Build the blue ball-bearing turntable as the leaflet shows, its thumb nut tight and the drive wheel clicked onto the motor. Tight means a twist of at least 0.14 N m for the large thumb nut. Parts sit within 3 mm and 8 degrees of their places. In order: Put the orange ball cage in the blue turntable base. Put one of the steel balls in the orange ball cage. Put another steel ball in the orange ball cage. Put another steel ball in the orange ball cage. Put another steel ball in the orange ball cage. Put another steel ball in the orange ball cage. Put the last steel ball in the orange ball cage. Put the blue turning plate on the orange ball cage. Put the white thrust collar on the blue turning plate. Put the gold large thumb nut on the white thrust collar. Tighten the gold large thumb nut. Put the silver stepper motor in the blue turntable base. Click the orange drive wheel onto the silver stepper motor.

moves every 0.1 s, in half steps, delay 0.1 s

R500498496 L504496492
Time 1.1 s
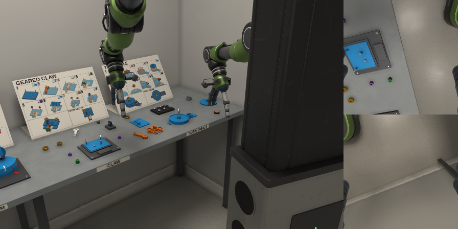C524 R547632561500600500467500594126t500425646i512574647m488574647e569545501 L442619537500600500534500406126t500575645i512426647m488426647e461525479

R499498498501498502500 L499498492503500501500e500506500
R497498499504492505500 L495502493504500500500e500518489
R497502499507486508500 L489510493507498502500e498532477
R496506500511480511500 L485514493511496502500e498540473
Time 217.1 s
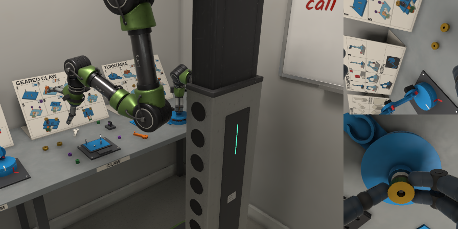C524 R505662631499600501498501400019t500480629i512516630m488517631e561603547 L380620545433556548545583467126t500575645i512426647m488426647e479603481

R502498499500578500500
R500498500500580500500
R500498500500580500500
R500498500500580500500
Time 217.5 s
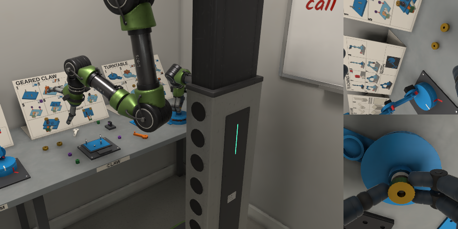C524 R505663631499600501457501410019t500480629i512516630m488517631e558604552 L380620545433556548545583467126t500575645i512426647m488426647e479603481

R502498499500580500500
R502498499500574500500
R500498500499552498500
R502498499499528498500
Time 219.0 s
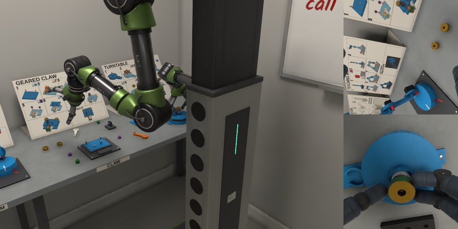C524 R505662631500600502414501449028t500476629i512521631m488521631e550605559 L380620545433556548545583467126t500575645i512426647m488426647e479603481

hold
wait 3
R500500500 L502496499
Re500492500 L502490499e500492500
Re500486500 L501484497e500486500
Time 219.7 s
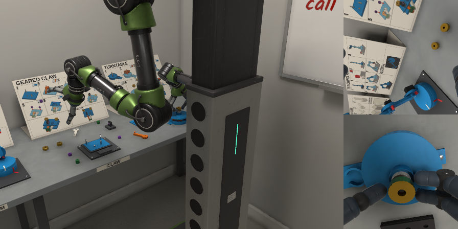C524 R505663631500600502414501449030t500476629i512523631m488523631e550605559 L380620545433556548545583467126t500575645i512426647m488426647e479603481

R501500497e500476500 L501478497e500476500
Re500472500 L501472497e500472500
Re498466501 L502466499e500466500
Re497460503 L502460499e500460500
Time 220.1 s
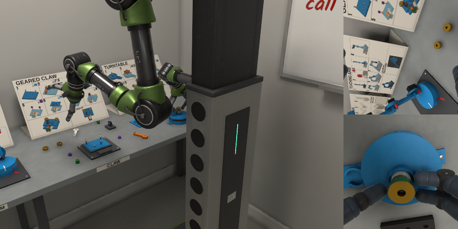C524 R505663631500600502414501449030t500476629i512523631m488523631e550602559 L380616545433556548545583467126t500575645i512426647m488426647e479600481

Re497456503 L502456499e500456500
Re495452504 L501452497e500452500
Re496450506 L501448497e500450500
R502500499e494448507 L501444497e500448500
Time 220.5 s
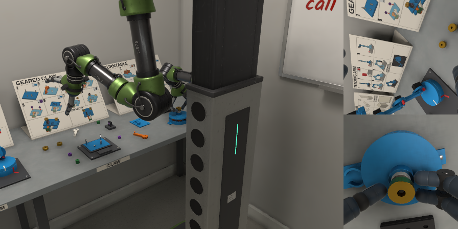C524 R505663631500600501414501449030t500476629i512523631m488523631e550595560 L380608545433556548545583467126t500575645i512426647m488426647e479593481

Re492446507 L502444499e498448501
Re493446509 L502444499e498448501
Re491446510 L502444499e498448501
Re489446511 L501444497e498448501
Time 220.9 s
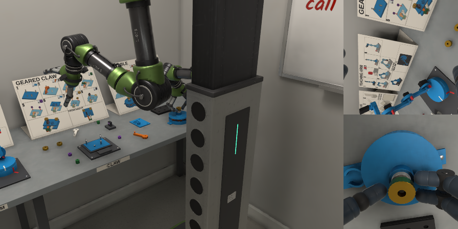C524 R505663631500600501414501449030t500476629i512523631m488523631e548586561 L380599545433556548546583467126t500575645i512426647m488426647e478584481

Re490446512 L501446497e500448500
Re488446513 L501448497e500448500
R501498497e486446514 L502452499e502448499
Re488452513 L502458499e502452499
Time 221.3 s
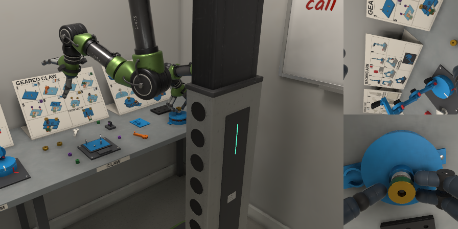C524 R505663631500600501414501449030t500476629i512523631m488523631e546577563 L380590545433556548545583467126t500575645i512426647m488426647e478576481

Re488458513 L502464499e502460499
Re491468510 L501470497e500468500
R502496499e492476507 L501474497e500476500
Re496482506 L501480497e500484500
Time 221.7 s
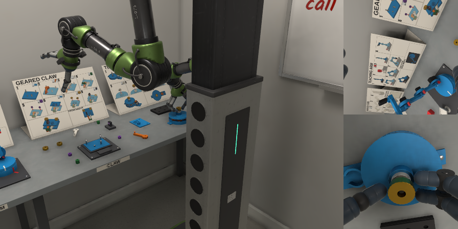C524 R505663631500600501414501449030t500476629i512523631m488523631e544569565 L380585545433556548545583467126t500575645i512426647m488426647e479568481

hold
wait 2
Rt500501500i500499500m500498499
Rt500505500i500495500m500494499
R502498499498500501500
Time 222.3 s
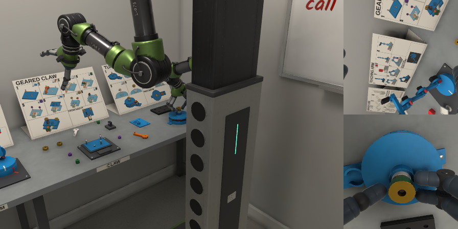C524 R505663631500600502414501449030t500476629i512523631m488523631e544567566 L380583545433556548545583467126t500575645i512426647m488426647e479566481

R502496499t500505500i500495500m500495500
Rt500501500i500495500m500498500
R502496499498500501500t500501499i500499499m500499499
Rt500504498i500498498m500498499
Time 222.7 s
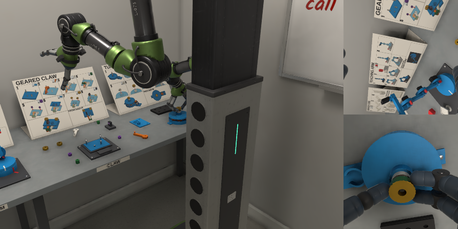C524 R506662631500600501414500449021t500480630i512518631m488518631e544567566 L380582545433556548545583467126t500575645i512426647m488426647e479566481

Rt500506497i500497497m500496498
Rt500505497
Ri500496498
hold
Rt500504498
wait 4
R499494498
hold
hold
hold
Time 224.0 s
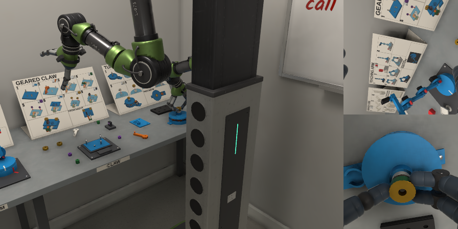C524 R506662631500600500414500449020t500481629i512518630m488518631e544567566 L380582545433556548545583467126t500575645i512426647m488426647e479566481

R499496498500514500500
R499496498500528500500
R499496498500550500500
R499496498500564500500
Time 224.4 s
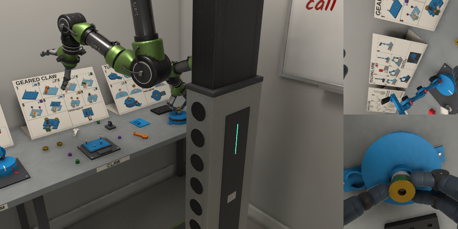C524 R506662631500600500410500457020t500481629i512518630m488518631e543567567 L380582545432556548545583467126t500575645i512426647m488426647e479566481

R499496498500578500500
R499498496500586500500
R499498496500590500500
R501496497498590501500
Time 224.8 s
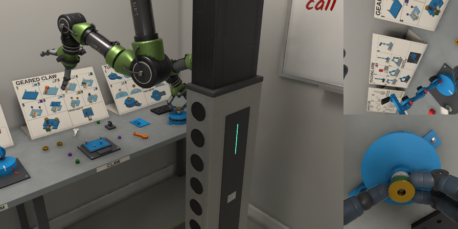C524 R505662631499600501400499501020t500481629i512517630m488517630e539566572 L380582545433556548545583467126t500575645i512426647m488426647e479566481

R499496498497590499500
R499496496497592499500
R499496496497592499500
R499496498498592501500
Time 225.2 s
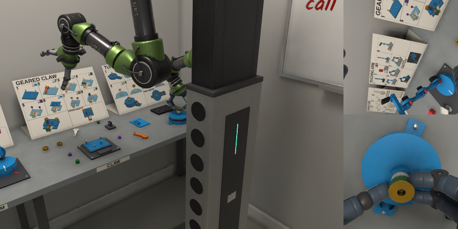C524 R505662631500600501414500551020t500480629i512517630m488517630e536565578 L380582545433556548545583467126t500575645i512426647m488426647e479566481

R499496498498592501500
R499496498500592500500
R497496497500592500500i500498500m500496498
R497498497500590500500
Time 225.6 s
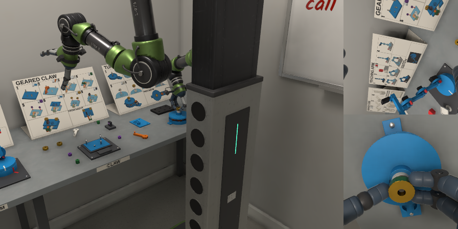C524 R505662630500600500452500588020t500480629i512517630m488517630e536564581 L380582545433556548545583467126t500575645i512426647m488426647e479566481

R497498497499590503500
R497498499499590503500
R497498499499592503500
R497496499500592500500
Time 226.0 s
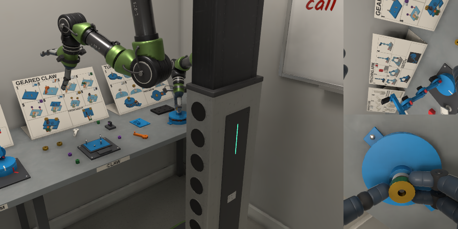C524 R505662630500600500503500600020t500481629i512517631m488517630e539565581 L380582545432556548545583467126t500575645i512426647m488426647e479566481

R497496499500590500500
R497496499500590500500
R498498501501590502500
R500498500501592502500
